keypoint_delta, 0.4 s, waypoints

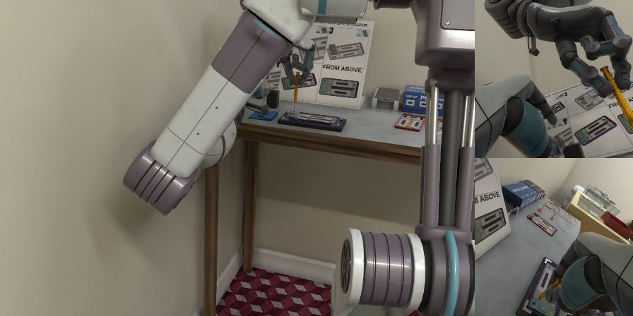R 183 315 1440, 3 100 0, 95 -3 -31, 0, tips 23 48 153, 24 71 154, 9 56 79. L 96 349 1528, 44 36 82, 4 91 -42, 12, tips 22 -35 154, 23 -82 155, 9 -54 92. Base. Camera 1254, 1 37 93, 100 -3 0

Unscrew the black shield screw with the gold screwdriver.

R500498500500500500500500500t503516495i503483494m500500500 L500500500500505498499497501t500500500i500500500m500500500 B500500500
